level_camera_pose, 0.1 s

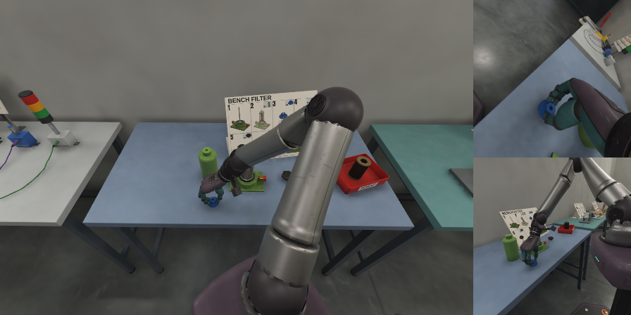R -94 715 438, 0 100 0, -99 0 -12, 23, tips 15 28 125, 23 66 126, 6 65 125, -10 40 66, -21 39 59. Base. Camera 742, 0 73 68, 100 0 0
R476679360500600500401500488023t500500500i500500500m500500500r500500500l500500500 B500500500

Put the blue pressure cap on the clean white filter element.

R476679360500600500401500488017t500504499i500496499m500497499
